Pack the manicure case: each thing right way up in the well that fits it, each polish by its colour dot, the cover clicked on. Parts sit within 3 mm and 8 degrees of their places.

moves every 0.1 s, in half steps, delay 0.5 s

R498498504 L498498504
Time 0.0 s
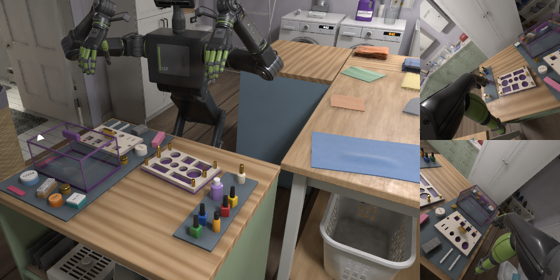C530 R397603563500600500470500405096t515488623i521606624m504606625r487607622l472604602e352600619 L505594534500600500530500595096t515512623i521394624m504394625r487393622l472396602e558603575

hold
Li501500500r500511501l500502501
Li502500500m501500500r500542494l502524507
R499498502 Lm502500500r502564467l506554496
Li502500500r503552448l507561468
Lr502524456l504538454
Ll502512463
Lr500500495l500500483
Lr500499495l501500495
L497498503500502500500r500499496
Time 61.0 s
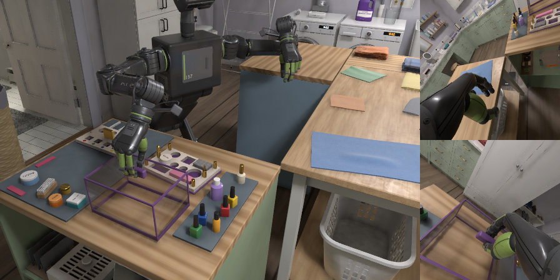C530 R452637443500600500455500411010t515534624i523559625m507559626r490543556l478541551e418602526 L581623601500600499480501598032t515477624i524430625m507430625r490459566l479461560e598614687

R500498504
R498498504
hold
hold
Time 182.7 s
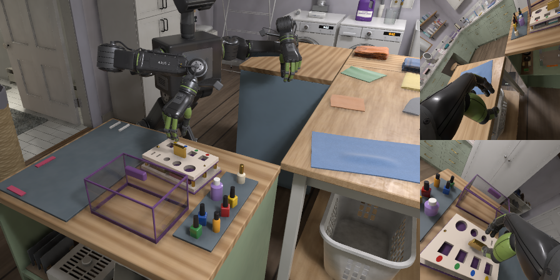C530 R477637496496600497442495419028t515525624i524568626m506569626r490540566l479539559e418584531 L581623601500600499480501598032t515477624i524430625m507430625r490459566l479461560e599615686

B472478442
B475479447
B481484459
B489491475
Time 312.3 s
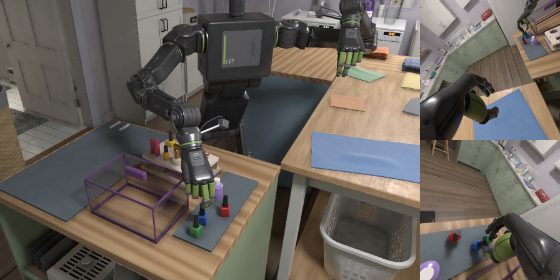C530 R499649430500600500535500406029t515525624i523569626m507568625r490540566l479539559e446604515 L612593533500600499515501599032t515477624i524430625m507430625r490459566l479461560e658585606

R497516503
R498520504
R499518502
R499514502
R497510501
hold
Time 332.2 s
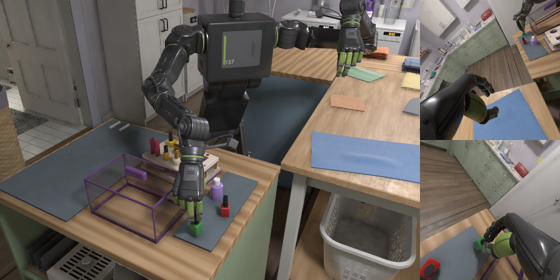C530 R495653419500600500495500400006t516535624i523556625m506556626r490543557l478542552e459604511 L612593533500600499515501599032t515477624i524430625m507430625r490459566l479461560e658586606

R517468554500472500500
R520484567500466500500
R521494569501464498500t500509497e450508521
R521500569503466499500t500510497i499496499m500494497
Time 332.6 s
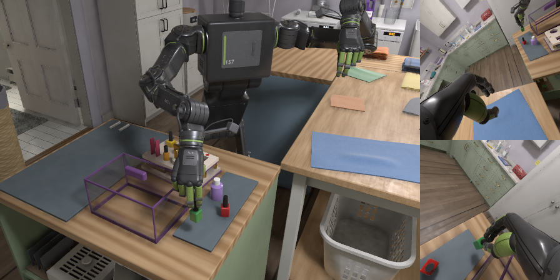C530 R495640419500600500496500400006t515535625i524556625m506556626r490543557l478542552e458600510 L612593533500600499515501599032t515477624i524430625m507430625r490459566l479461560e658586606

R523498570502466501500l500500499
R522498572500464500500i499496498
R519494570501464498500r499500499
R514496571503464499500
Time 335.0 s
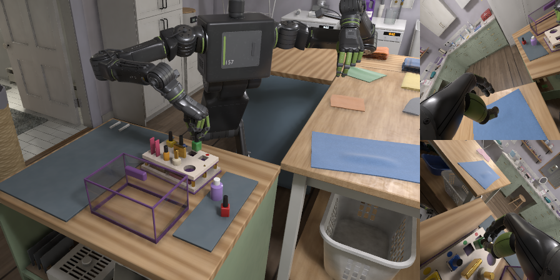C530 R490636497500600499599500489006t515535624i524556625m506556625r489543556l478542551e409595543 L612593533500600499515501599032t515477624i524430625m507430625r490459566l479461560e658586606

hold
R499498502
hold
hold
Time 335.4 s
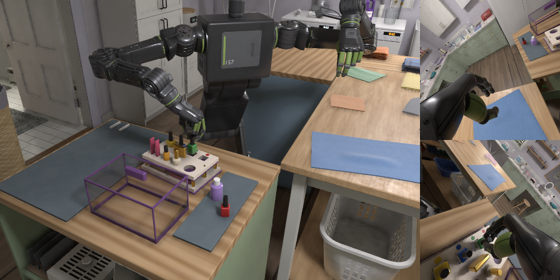C530 R488641499500600500600500495006t515535624i523556625m506556625r489543556l478542551e407594547 L612593533500600499515501599032t515477624i524430625m507430625r490459566l479461560e658586606

hold
hold
R501498503
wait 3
R501498503500498500500
R501498503498496499500
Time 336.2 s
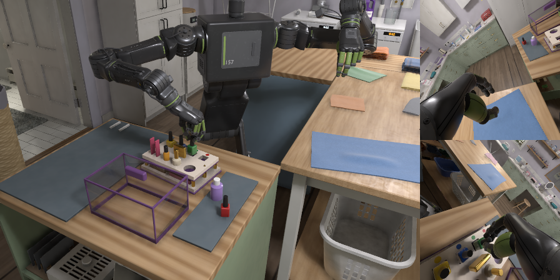C530 R488642499500600500600500495006t515535624i523556626m506556625r490543557l478542552e407594546 L612593533500600499515501599032t515477624i524430625m507430625r490459566l479461560e658586606

R499498502499494497500
R498498504501494498500
R498498504500496500500
R501498503500498500500
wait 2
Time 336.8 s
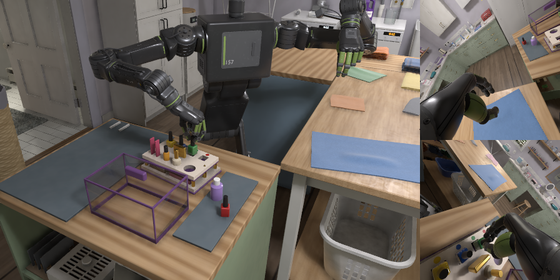C530 R488642499500600499600500497006t515535624i523556626m506556625r490543557l478542552e407595546 L612593533500600499515501599032t515477624i524430625m507430625r490459566l479461560e658586606

R499498502
hold
hold
Rt499506499i500497499
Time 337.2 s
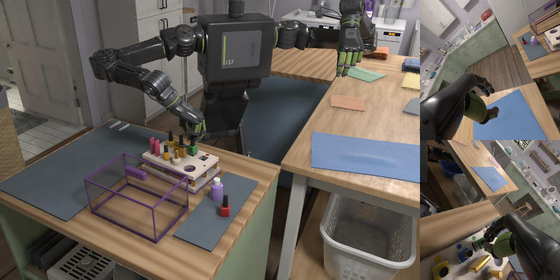C530 R488642500501600500600499500006t515535624i523556626m506556625r490543557l478542552e407595546 L612593533500600499515501599032t515477624i524430625m507430625r490459566l479461560e658586606

R497498501
hold
R497500501
hold
R499504502
R499506502
R499496502t499508498
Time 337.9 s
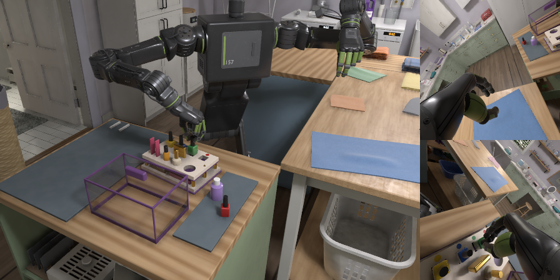C530 R488642500501600500600499500006t515535625i524555625m506556625r490543557l478542552e407595546 L612593533500600499515501599032t515477624i524430625m507430625r490459566l479461560e658586606

Rt499509497
R500498500
Rt500508497
hold
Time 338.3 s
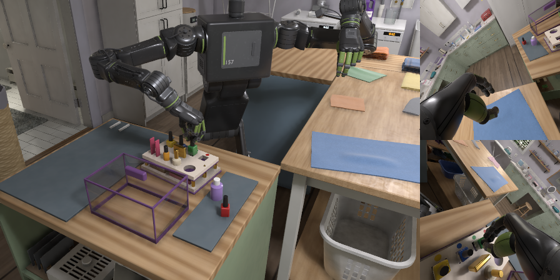C530 R487642500501600500600499500006t515534625i524555625m506555625r490543557l478542552e407595546 L612593533500600499515501599032t515477624i524430625m507430625r490459566l479461560e658586606

hold
Rt500507498
hold
hold
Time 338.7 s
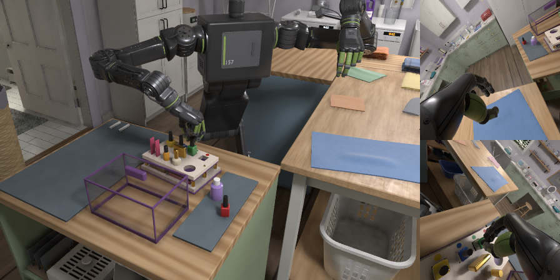C530 R487642499501600500600499500006t515535625i524556625m506556625r490543557l478542552e407595546 L612593533500600499515501599032t515477624i524430625m507430625r490459566l479461560e658586606

R500498504
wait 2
R499500502
R497502501
R497502501
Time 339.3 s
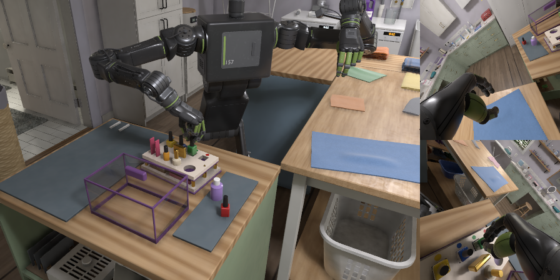C530 R487642499501600500600499500006t515535624i524555625m506555625r490543557l478542552e407595546 L612593533500600499515501599032t515477624i524430625m507430625r490459566l479461560e658586606

R499502502
R499504502
R501504503
R501504503
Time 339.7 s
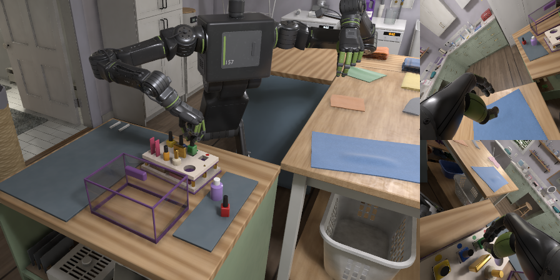C530 R487642500501600500600499500006t515535624i524555625m506555625r490543557l478542552e407595546 L612593533500600499515501599032t515477624i524430625m507430625r490459566l479461560e658586606

R501504503
R499504502
R499502502
R499502502
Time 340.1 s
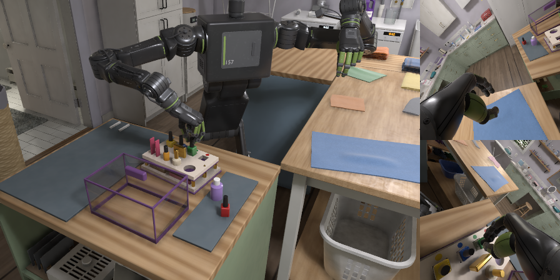C530 R487644500501600500600499500006t515535624i524555625m506555625r490543557l478542552e407595546 L612593533500600499515501599032t515477624i524430625m507430625r490459566l479461560e658586606

hold
R501500503
R501500503
hold
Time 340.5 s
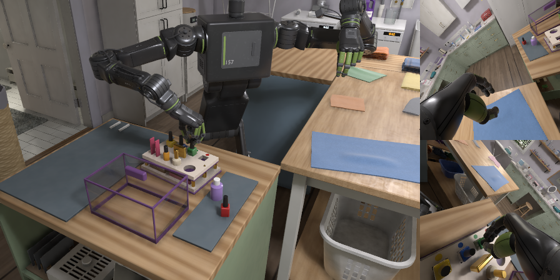C530 R487645500501600500600499500006t515535624i524555625m506555625r490543557l478542552e407595546 L612593533500600499515501599032t515477624i524430625m507430625r490459566l479461560e658586606

hold
hold
hold
Rt500503499i499499499m500498499
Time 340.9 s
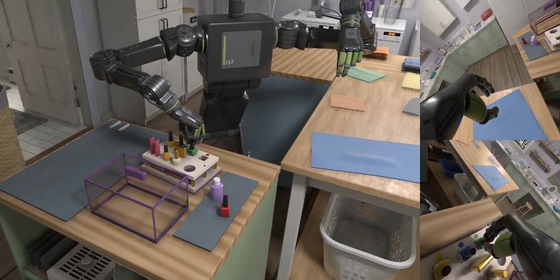C530 R487646500501600500600499500006t515535624i524555625m506555625r490543557l478542552e407596546 L612593533500600499515501599032t515477624i524430625m507430625r490459566l479461560e658586606

Rt500501500i500500501m500499500
Rt500498500i500502500m500502500
Rt500496500i500504500m500505500
Rt500492500i501512500m500511500r500500502l500499501
Ri500510500m500510500r500498503l501498503
Rt500497500i500506500m500506500r500499503l501498503
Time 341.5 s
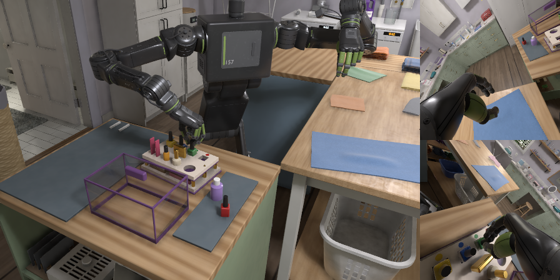C530 R487646500501600500600499500006t515534624i524556625m506555625r490543557l478542552e407596546 L612593533500600499515501599032t515477624i524430625m507430625r490459566l479461560e658586606

Rr501497504l501499505
R499496502r501498504
R501490503t500501500l500500503
R501482503r500500502l500500502
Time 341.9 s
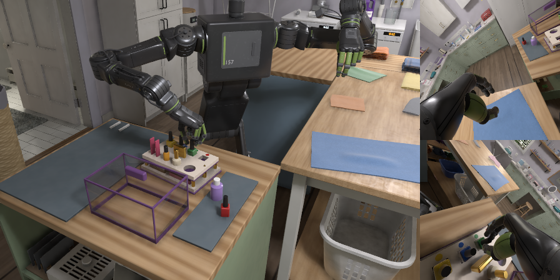C530 R487646500501600500600499500020t515528625i524563626m506563625r490543558l478541552e407596546 L612593533500600499515501599032t515477624i524430625m507430625r490459566l479461560e658586606

R498476504r500500502l500500502
R498472504
R499472502r500501501
R500474500r499501501
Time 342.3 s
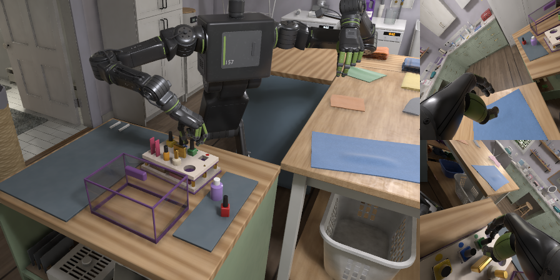C530 R487646500501600500600499500025t515527625i524567625m506566625r491539563l479539557e407596546 L612593533500600499515501599032t515477624i524430625m507430625r490459566l479461560e658586606

R499480502
R499486502
hold
hold
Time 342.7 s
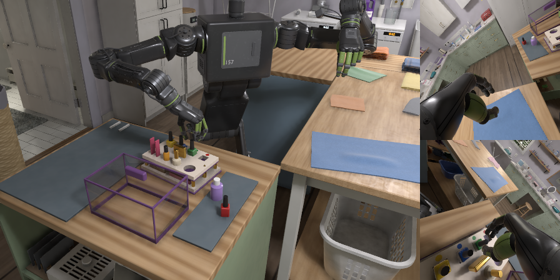C530 R487641500501600500600499500024t515527625i524567625m506566625r491539565l479539559e407595546 L612593533500600499515501599032t515477624i524430625m507430625r490459566l479461560e658586606

hold
R503498499500502500500
R505498493500506500500
R507498488500510500500
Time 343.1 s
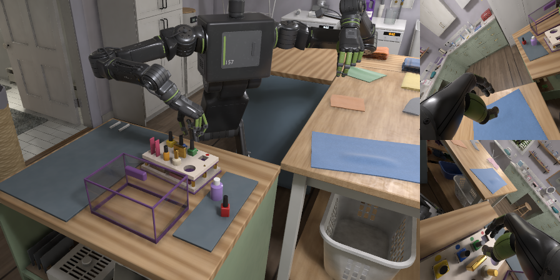C530 R487637500501600500600499500024t515527625i524567625m506566625r490540566l479539560e407594546 L612593533500600499515501599032t515477624i524430625m507430625r490459566l479461560e658586606

R509498484500514500500
R511500479500518500500
R513500473498522499500
R516500466498526499500
R519500460500530500500t500499500
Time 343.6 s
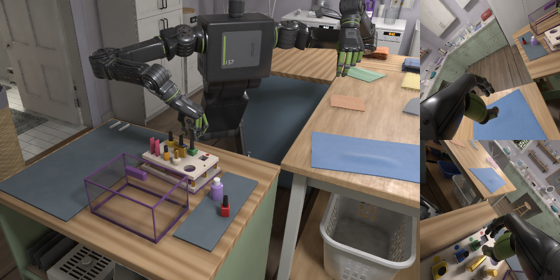C530 R488637499501600500600499498024t515527625i524567625m506566625r490540566l479539560e407594546 L612593533500600499515501599032t515477624i524430625m507430625r490459566l479461560e658586606

R520500456500532500500
R523498455500532500500m500501500
R522498457500534500500
R522500457497534501500i500501500
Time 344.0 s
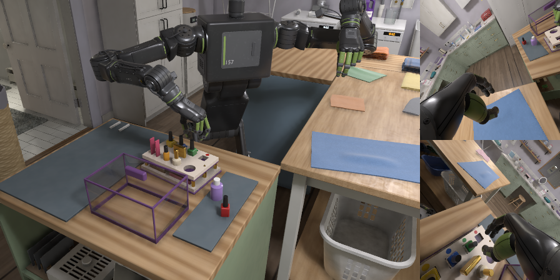C530 R490637494501600500599499485024t515527625i524567625m506566625r490540566l479539560e409596543 L612593533500600499515501599032t515477624i524430625m507430625r490459566l479461560e658586606

R522502457497534501500
R520500456500534500500
R520498456500532500500
R520500456498532499500e532504470
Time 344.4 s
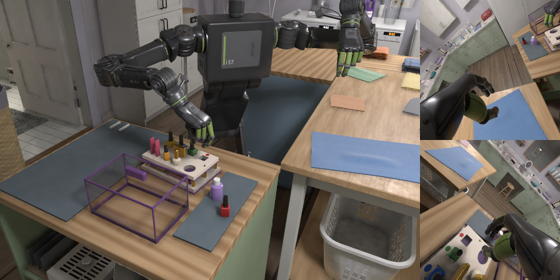C530 R495638484501600500592499462025t515527625i524567625m506567625r490540566l479539560e413599538 L612593533500600499515501599032t515477624i524430625m507430625r490459566l479461560e658586606

R520500456497534501500
R518498456499534502500t500499500m500501500
R520498456500532500500
R520500456498532499500i500501500
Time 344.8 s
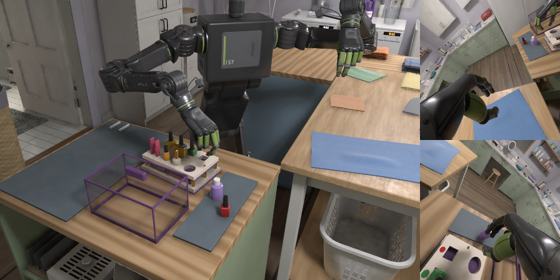C530 R500638474501600500579500439026t515527625i524567625m506567625r490540566l479539560e419602532 L612593533500600499515501599032t515477624i524430625m507430625r490459566l479461560e658586606

R520502456498534499500
R519500458500534500500
R519498458499532502500
R522498457499532502500
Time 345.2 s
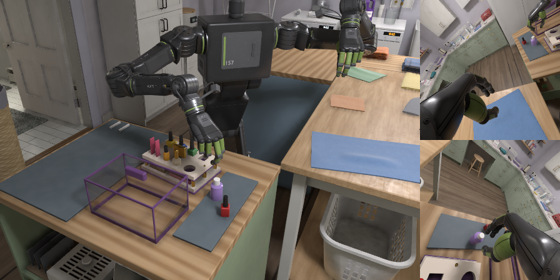C530 R504638464500600500561500421026t515526625i524567625m506568625r490540566l479539560e427603525 L612593533500600499515501599032t515477624i524430625m507430625r490459566l479461560e658586606

R522498457500532500500
R519502460498532499500t501499500m500501500
R516514466497528501500
R513526473499522502500
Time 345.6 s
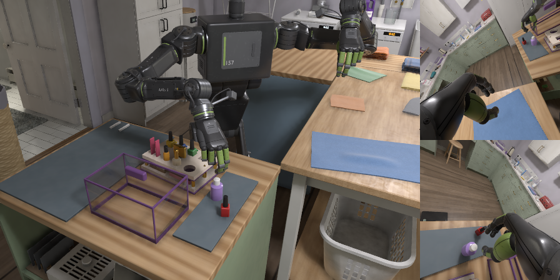C530 R509639454501600500540500408028t514526625i524568625m506568625r490540566l479539560e437605519 L612593533500600499515501599032t515477624i524430625m507430625r490459566l479461560e658586606

R507532483500514500500
R500532494
R497526501
R498516504498500499500
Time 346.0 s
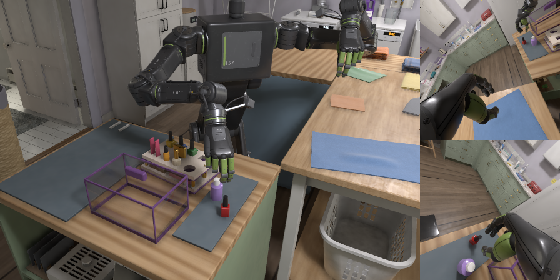C530 R514639444500600500516500401028t515526625i524568625m506569625r490540566l479539560e449605514 L612593533500600499515501599032t515477624i524430625m507430625r490459566l479461560e658586606

R498508504
hold
hold
hold
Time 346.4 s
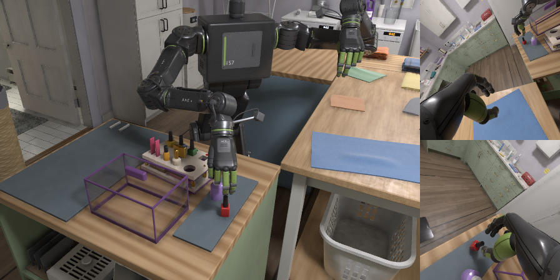C530 R516646439500600501505501400029t515525625i524568625m506569625r490540566l479539560e455608513 L613593533500600499515501599032t515477624i524430625m507430625r490459566l479461560e658586606

hold
hold
hold
hold
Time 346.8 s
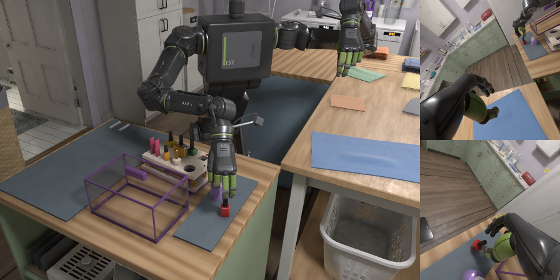C530 R516649440500600500505500400029t515525625i524568625m506569625r490540566l479539560e455609513 L612593533500600499515501599032t515477624i524430625m507430625r490459566l479461560e658586606

R497496501
hold
R497498501
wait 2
R497502503
R497508503
R495516502
R495520502500502500500
R497520501
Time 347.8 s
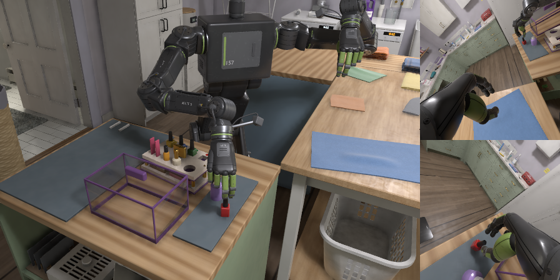C530 R515649439500600500505500400029t515525625i524568625m506569625r490540566l479539560e455609513 L612593533500600499515501599032t515477624i524430625m507430625r490459566l479461560e658586606

R499520502
R499516502e502500501
R499510502
hold
